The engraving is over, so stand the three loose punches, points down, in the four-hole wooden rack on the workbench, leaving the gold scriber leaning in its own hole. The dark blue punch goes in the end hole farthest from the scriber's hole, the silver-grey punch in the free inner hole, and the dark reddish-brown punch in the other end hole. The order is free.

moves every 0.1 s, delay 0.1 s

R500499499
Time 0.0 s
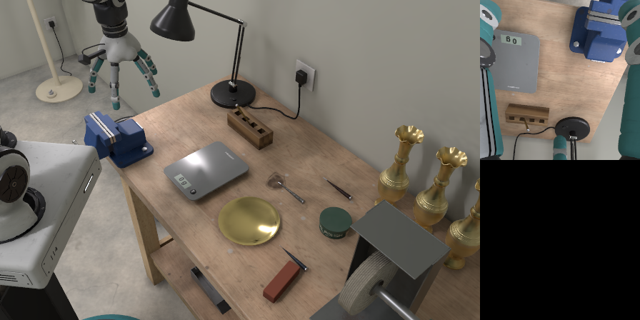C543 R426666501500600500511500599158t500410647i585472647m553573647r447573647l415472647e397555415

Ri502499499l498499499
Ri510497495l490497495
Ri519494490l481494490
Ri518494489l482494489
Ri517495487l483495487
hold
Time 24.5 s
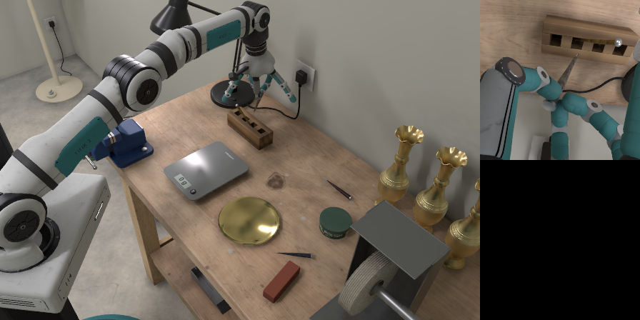C543 R515695535510599504506496600007t500488633i602467639m506508632r492510633l398467638e443634454

R493494511502483498500
R494497511502483498500
R494501511502483499500
R495507511501483499500
R496516510501485498500
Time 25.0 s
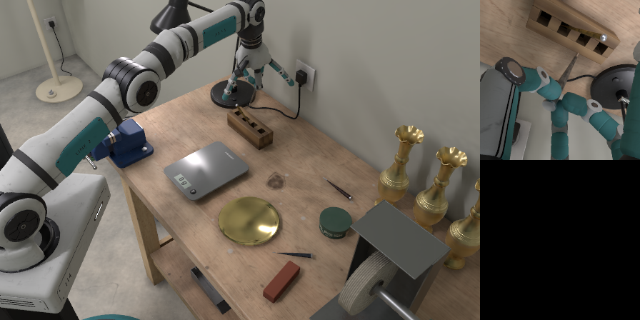C543 R513694541509599510476493597007t500488633i602467639m506508632r492510633l398467638e442637456

R496524508501489498500
R496524503501494499500
R497520500
R498510499
hold
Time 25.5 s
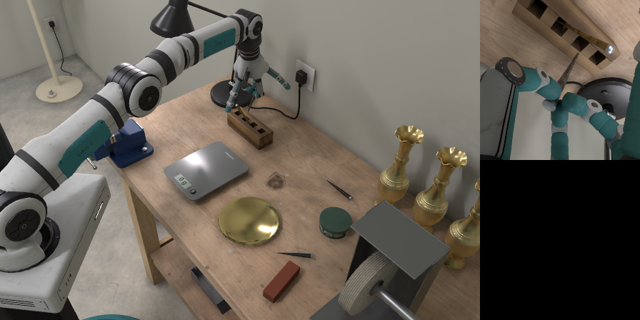C543 R512706546510599512459493591007t500488633i602467639m506508632r492510633l398467638e442642457

hold
hold
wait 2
R498498497
hold
hold
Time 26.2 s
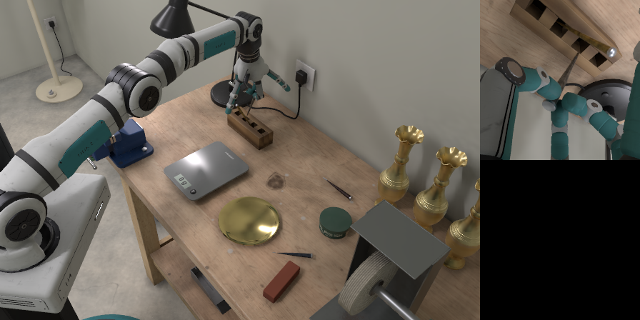C543 R512706546510599512460493591007t500488633i602467639m506508632r492510633l398467638e442641457

R498499498
hold
R497499498
R496503496
R494507494
R495509495
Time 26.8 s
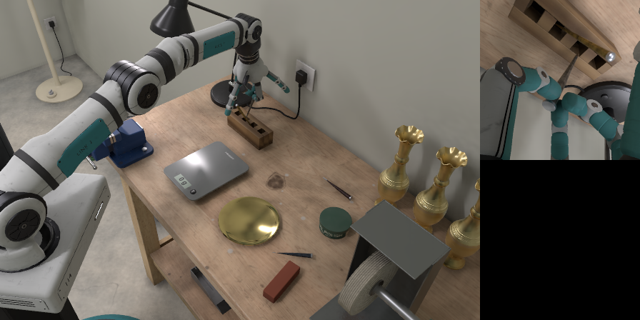C543 R511708545510599512460493591007t500488633i602467639m506508632r492510633l398467638e442639457

R497510497
R497512499
R495514499
R494514500
R495512500
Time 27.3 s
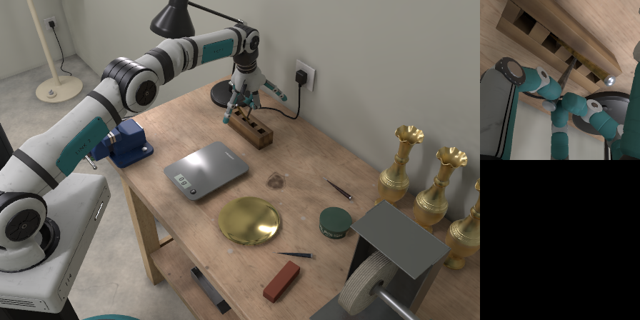C543 R509716545510599512460493591007t500488633i602467639m506508632r492510633l398467638e441637457

R496511499
R497508499r502498499
R498504499t500501500m499500500r501499500
Rt500499500m500501500r500501500
Rm501501500r499501500
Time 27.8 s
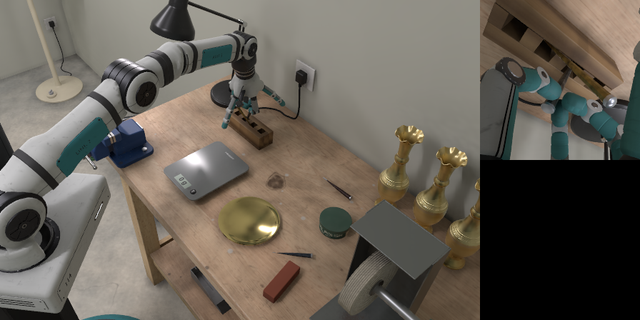C543 R508720545510599512460493591007t500488633i602467639m506508632r492510633l398467638e441638457

Rt500498500
Rt500496500i505498497m503504500r498503500l496499497
Rt500494499i508497494m504507500r497505499l492498494
Rt500493500i508497493m505508501r496506500l491497493
Rt500495500i506498494r497504500
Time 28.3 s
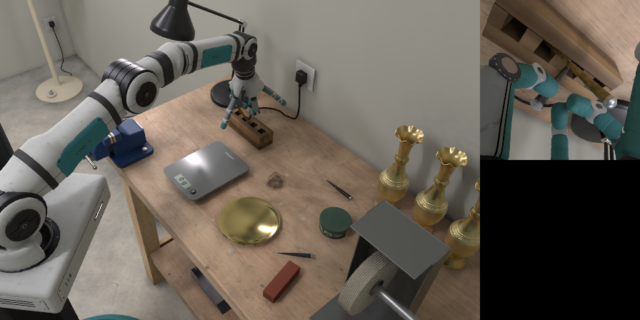C543 R508721545510599512460493591020t500481633i608465633m510514632r489514633l391465633e441638457

Ri504499496l496499497
Ri503499497
Rl499500499
Rl498499498
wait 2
R498488498t500498500m501502500r499502500l499500499
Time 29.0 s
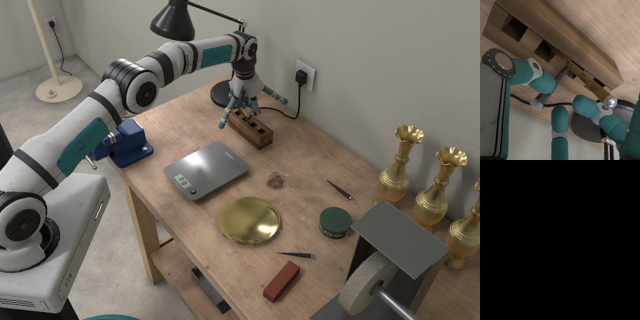C543 R508721545510599512460493591026t500479633i612464629m512517633r488517633l388463630e441638457

R498478496
R500473487
R503476474499501501500
R508485456499504501500l498499498
R510495443499506502500
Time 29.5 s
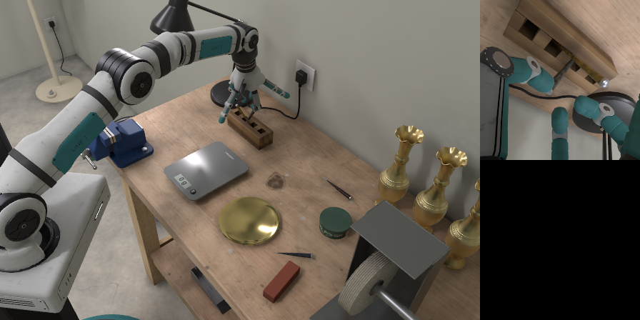C543 R510710537509599512461493592030t500477633i612464629m513519633r487518633l389464631e440624450

R510501436499506502500
R510504436498505502500l500500499
R511506436498506502500
R511508437498506502500l499500499
R511509437498505502500l498499498
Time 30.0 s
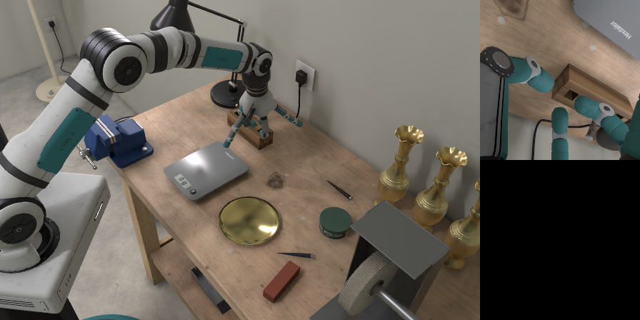C543 R517713502507599509472493596030t500477633i612464629m513519633r487518633l390464632e442608434

R511510437498505502500
R511511437498506502500l497499497
R510511437498506501500
R510511437498506501500
R511511437498506501500
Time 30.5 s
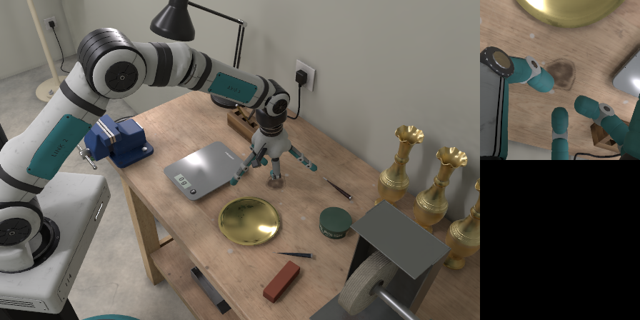C543 R524719467504600506483495598030t500477633i612464629m513519633r487518633l389464631e446602420

R511513437498506502500
R511513438498505502500
R511514438498505501500
R510514438498506501500
R509513443498506501500
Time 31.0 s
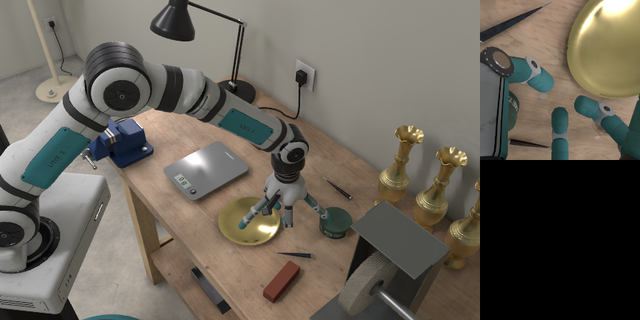C543 R531726436502600503492497600030t500477633i612464629m513519633r487518633l389464631e451603410

R508512450498505501500
R506511461498503500500
R504508473499502500500
R502503487499501500500
hold
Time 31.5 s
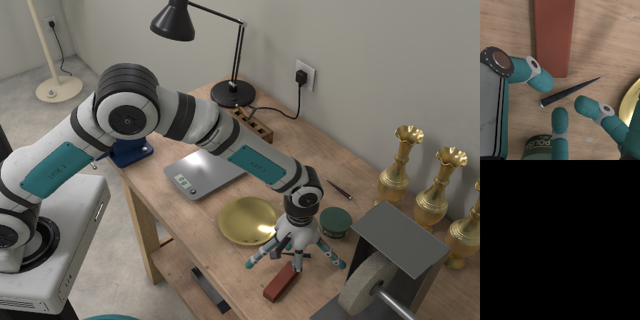C543 R535733412500600500500500600030t500477633i612464629m513519633r487518633l389464631e456607400

hold
hold
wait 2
R499500500
hold
R499499500
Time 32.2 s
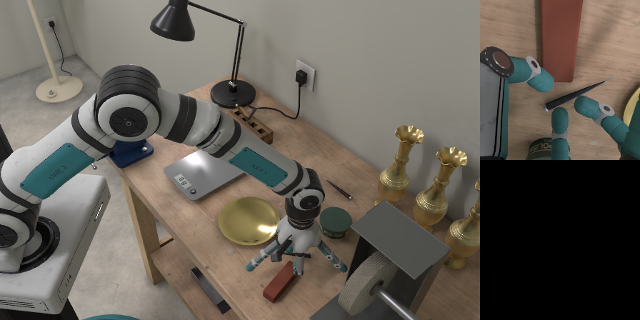C543 R536734411500600499500501600030t500477633i612464629m513519633r487518633l389464631e457607400

hold
hold
R505502505
R510505510500501500500
R514509514
R515511516
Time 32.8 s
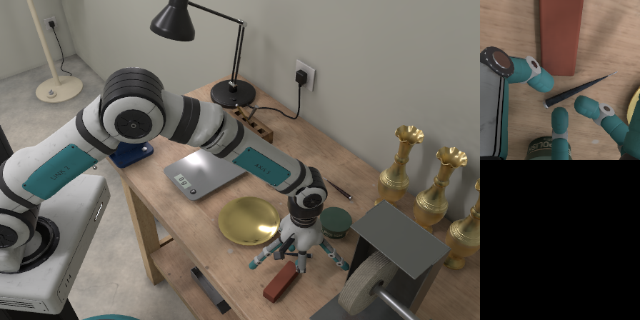C543 R539735415500600499501501600030t500477633i612464629m513519633r487518633l389464631e460612402

R511512512
R506513506
R502512502
R500510500
hold
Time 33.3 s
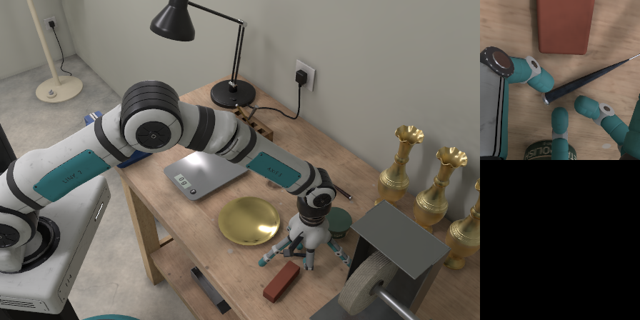C543 R544743420500600499501501600030t500477633i612464629m513519633r487518633l389464631e464618405

R499501499
hold
Rt500504500m498497500r502497500
Rt500505500m497495500r503496500
Rt500505500r503496500
Rt500505500m497495500r503495500
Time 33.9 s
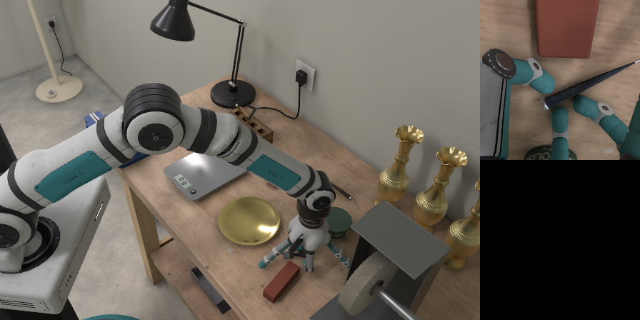C543 R544744420500600499501501600023t500481633i612464629m511516633r488516633l389464631e464619405

Rt500505500m497495500r503495500
Rt500505500m496496500r504495500
Rt500505499m496495499r504495499
Rt500500499m499499499r504495499
Rt500501499m499498499r501499499l498500498
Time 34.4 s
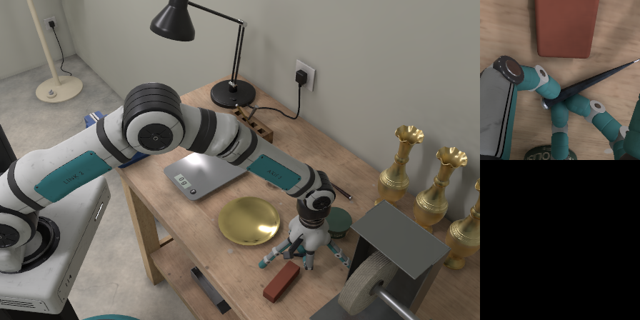C543 R544744420500600499501501600009t500487633i612464629m507511634r493509634l389464631e464619405

Rt500503498i498500502m499498498r501499498l501500500
Ri497501503m498498498l502501502
Ri496501504l502500502
Ri494502505
Ri494502505l501500501
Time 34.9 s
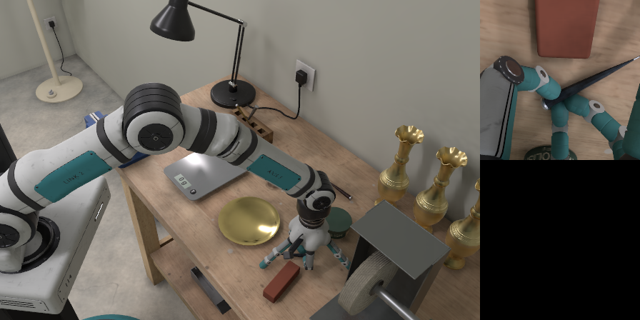C543 R544744420500600499501501600009t500487633i609464632m507510633r493509633l392465634e464619405

hold
Ri495502503r501498498
hold
R499496499
R499492499
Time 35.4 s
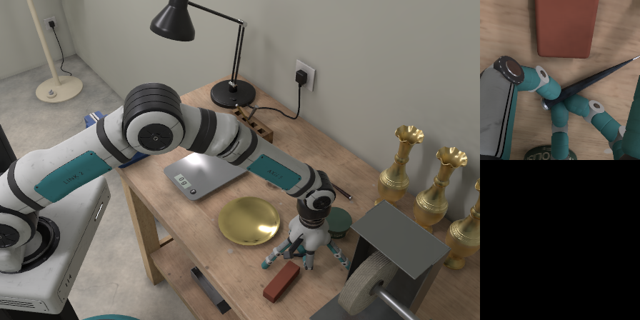C543 R544744420500600499501501600009t500487633i604466636m507510633r493509633l393465634e464618405

R499487502
R498483505500501499500
R498479514499502498500
R497477526498504496500i499500501m500497498r501498499
R496476538496507494500
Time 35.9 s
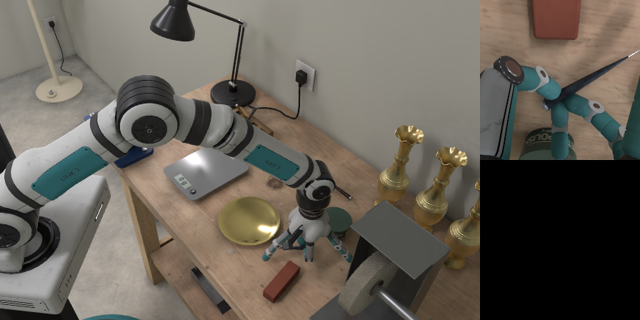C543 R543737423501600499503501600009t500487633i602467637m507510633r493509633l393465635e461614406

R495476548495509492500
R495476555495509491500
R495478558495509491500
R495481559495509491500
R494484559496509490500
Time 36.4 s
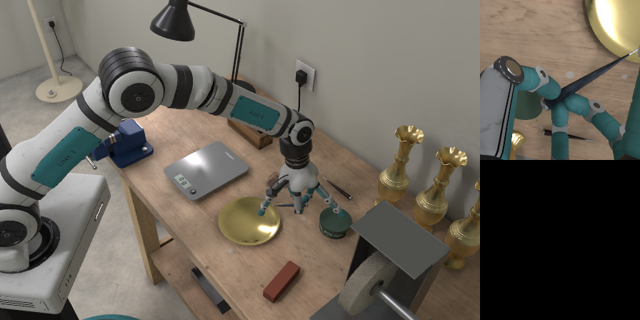C543 R541723453517598487521509597009t500487633i601467638m508510633r493509633l393465635e451610423

R495484559496509489500
R495484560496510489500
R495486560497510489500
R495488559497509489500
R494489554497508489500
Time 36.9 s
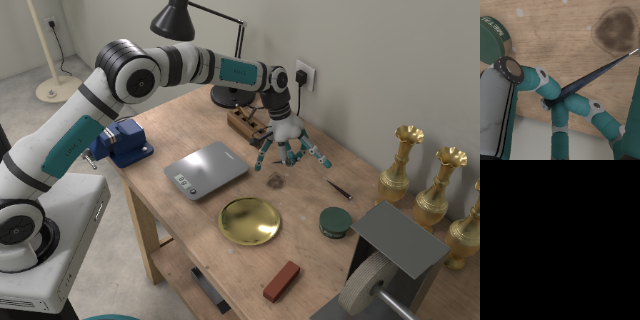C543 R539716483531592477539510592009t500487633i601467638m508510633r493509633l393465635e447617438

R495491548498507490500
R496494538499505492500
R497498527499503495500
R498499515499502497500
R498499505500501498500
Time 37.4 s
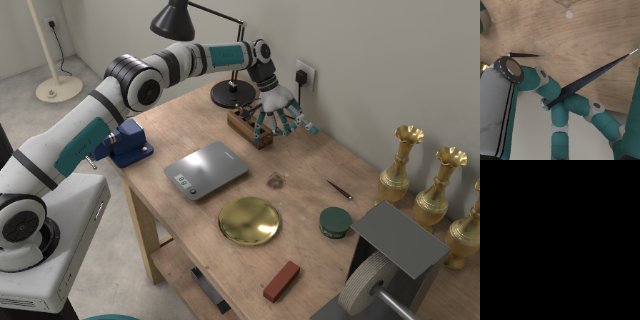C543 R537712508542585468551507586009t500487633i601467638m508510633r493509633l393465635e444637454

hold
hold
hold
R497507501
R495517502
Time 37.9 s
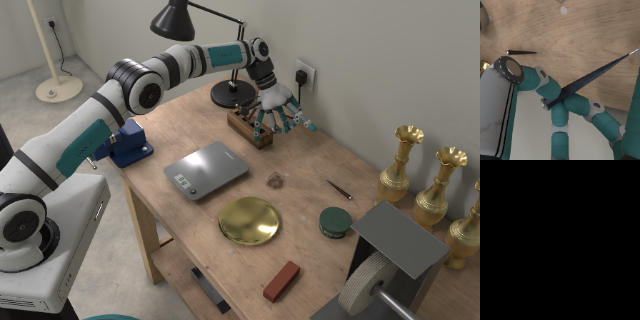C543 R537713509543585468552506585009t500487633i601467638m508510633r493509633l393465635e444637454

R494524503m499499499r500498499
R494524503
R493519503
R493511503
R494501503502500501500
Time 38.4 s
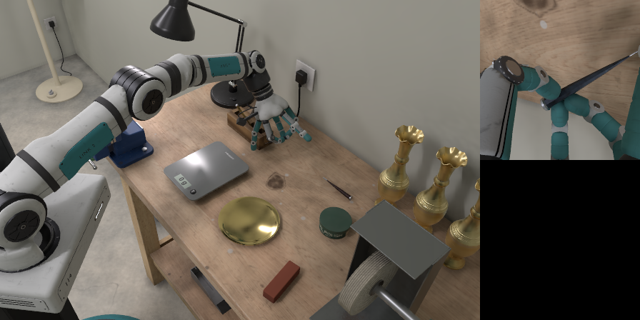C543 R534725511543584468552506585009t500487633i601467638m507510633r493509633l393465635e444643456

R494493504503501503500
R495491503503501504500
R495493501504501504500
R495492501504501504500
R495492501504501505500
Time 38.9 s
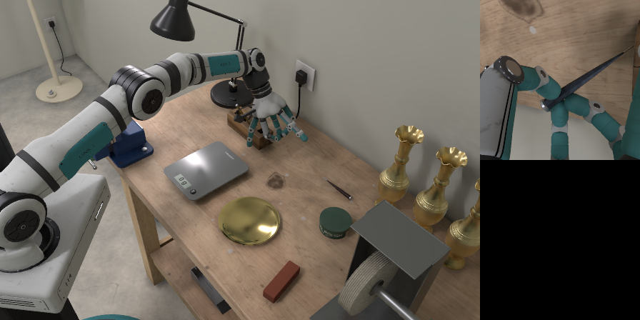C543 R532723514537589472553504585009t500487633i601467638m507510633r493509633l393465635e444640455

R495493502504502505500
R495492502504502504500
R494493502504501504500
R494493501504501504500m499499499
R495493501504501504500
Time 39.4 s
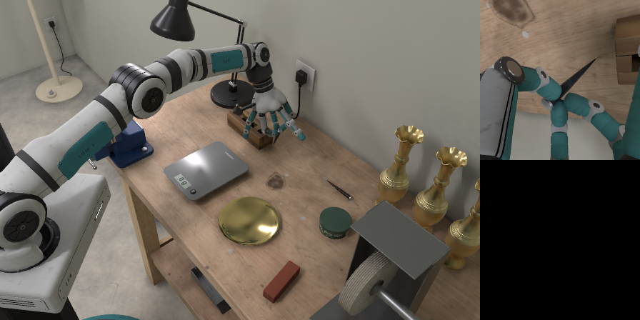C543 R529720516529593478555503584008t500488632i601467638m507509632r492509633l393465635e445639454

R495494501504501504500r501498499
R494494502504501504500
R494494502504502505500
R494494502504502505500
R494495502504501504500
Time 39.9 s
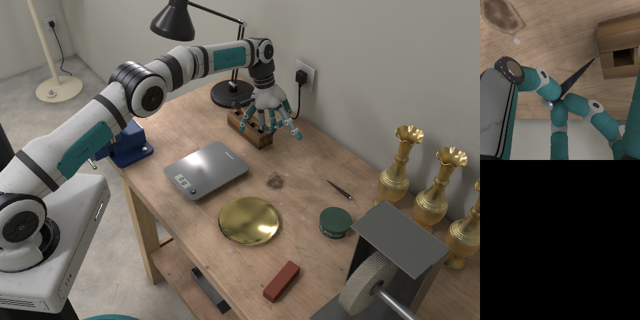C543 R527717517521596484557501582007t500488632i601467638m507509632r492509633l393465635e446638453

R494494503504501504500
R494494502504501504500
R494496502504501504500
R493495502504501504500
R493493503503501504500
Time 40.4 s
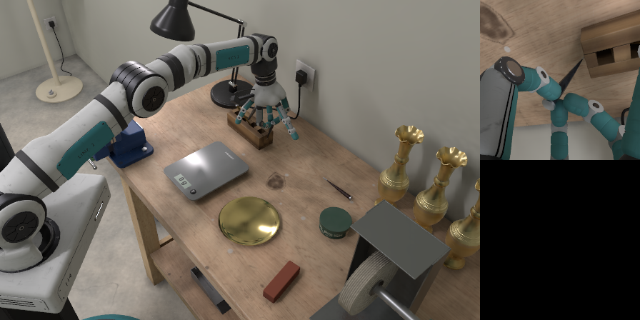C543 R524715520512599491558500581008t500488632i601467638m507509632r492509634l393465635e447636451

R491490503502501503500
R485484503501498502500r502498498
R480477503501494501500
R479475502501489500500
R480478500500484500500
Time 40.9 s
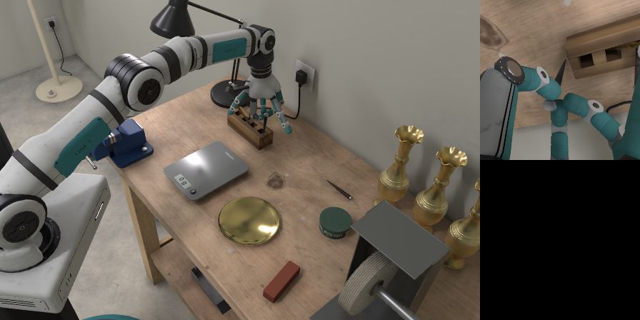C543 R517707522509599495554500584006t500489632i601467638m507509631r493509633l393465635e442626450

R482481500500483500500r502499499
R484483500500483500500t500500501i512496491m499500501r501499500l494498494
R503503498500504500500t500503501m497498501r503497500
Rt500504501m497497501r504496501
Rt500504500m496496500r505495501l496499496
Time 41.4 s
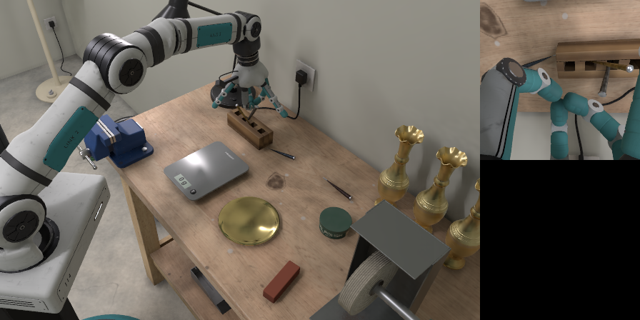C543 R513703522509599496542500591003t500491632i612464630m506508633r493507634l391464633e441622449

Rm496497501r504497500
Rt500502498i499501501m497498497r504497496l497499497
Rt500503498i497501503m496498496r504497496l499500499
Ri496501504l501500500
Ri496501504l501500500
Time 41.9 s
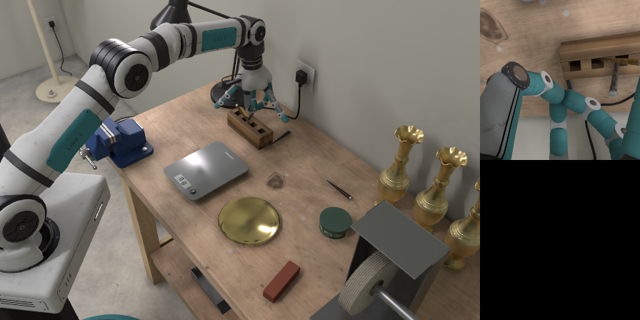C543 R513703522509599496542500591000t500493632i612464630m506505633r494505635l392465633e440622449

R501494499500501499500t500501499m497500498r503499498l498500499
R504485499500504498500t500494500i501500499m501505499r499505498l498500498
R513483498502510496500t500486501i504499497m505511499r494511498l496499497
R524490497504518492500t500485500i506498494m507512499r493513498l491497492
R533500497505523489500t500490500i504499496m506509500
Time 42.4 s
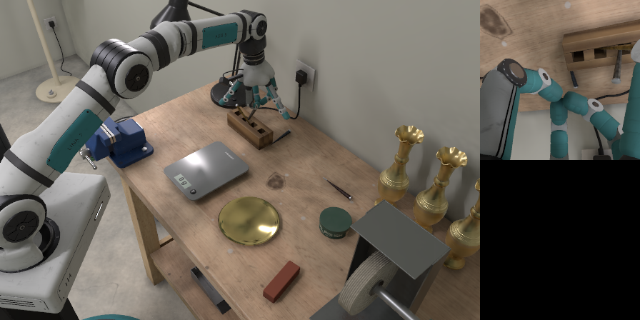C543 R518698522514599497552496585014t500484633i609465633m509512632r491511633l395466636e442623449

R537509497506526488500i503499497l494498495
R537517497508526488500
R537524497509525488500
R535530497510524489500
R531536497510521490500
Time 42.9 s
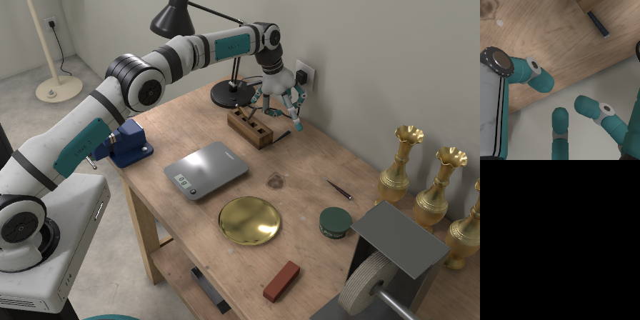C543 R537705521531595498581474553030t500477633i613463629m514518632r487519633l387464629e447633450

R525540498508517491500
R518542498506512493500
R510538498504507496500
R504529498
R501522498
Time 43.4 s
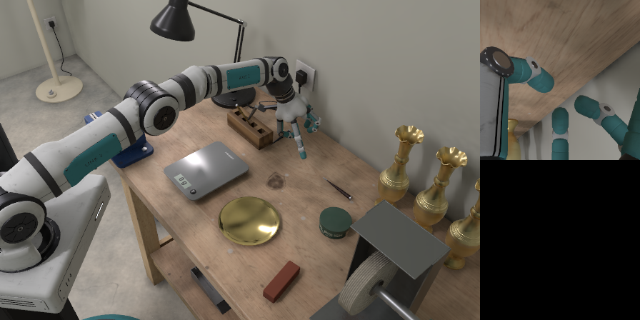C543 R551728521543590499588459523030t500477633i613463629m514518632r487519633l387464629e452652451

R500517497
R500513496
R500508495
R501504494
R503500493
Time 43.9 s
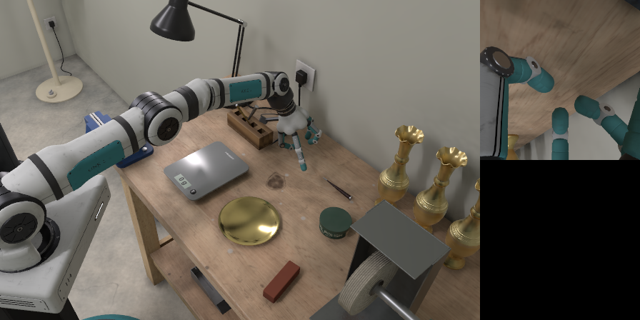C543 R552736520543590500588458524030t500477633i613463629m514518632r487519633l387464629e453656451

R504499491
R504498490
R505497488499500501500
R506498486
R506499484499500501500
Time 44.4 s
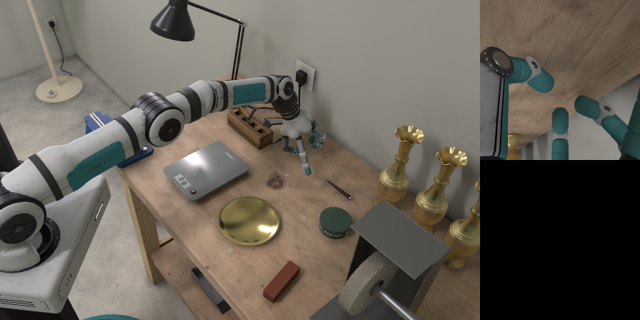C543 R556737515542591499588459524030t500477633i613463629m514518632r487519633l387464629e455656449

R507498481
R506498479499501501500
R504498479498501502500
R503498479498500502500
R502498479499500502500
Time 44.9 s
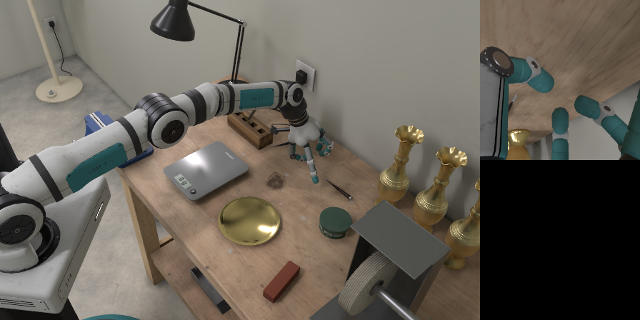C543 R560737505540592497589462524030t500477633i613463629m514518632r487519633l387464629e458651445

R501498478499500502500
R500498478498501502500
R498498478497501503500
R496498479498500503500
R496498480498500502500
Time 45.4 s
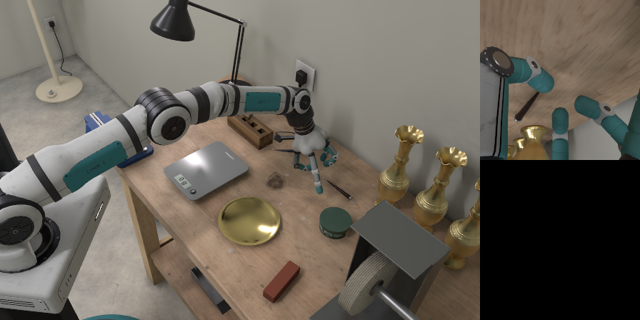C543 R561736494536593494591466525030t500477633i613463629m514518632r487519633l387464629e459646441

R495498481498501502500
R494498483498501503500
R494498485498500503500
R494498486498500502500
R494498487498501502500
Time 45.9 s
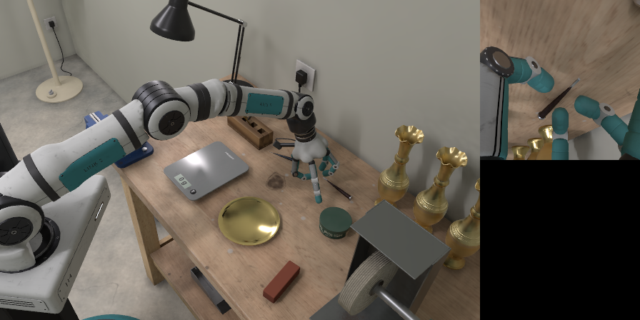C543 R558736484531594490593472525030t500477633i613463629m514518632r487519633l387464629e459638437

R493499489
R493499490499500502500
R494498491498500502500
R495498492
R495497493499500501500
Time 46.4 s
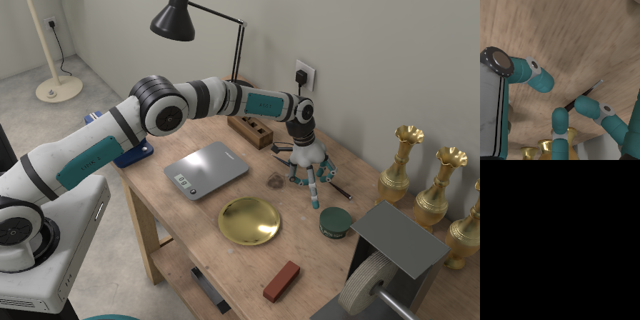C543 R556736479528595487594476525030t500477633i613463629m514518632r487519633l387464629e459635436

R496496494
R498492497
R499487500
R499485502499497501500
R497486503498491503500
